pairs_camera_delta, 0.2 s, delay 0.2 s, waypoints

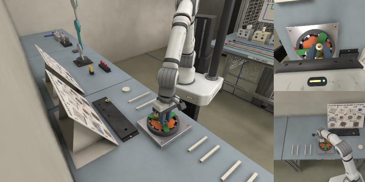R 127 135 754, 4 83 56, -82 35 -46, 23. Camera 619, -4 -82 -56

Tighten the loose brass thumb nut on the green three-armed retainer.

position x=+0 y=-1 z=-1 rotation rx=+1.6 ry=+34.0 rz=+23.2 grip=+6
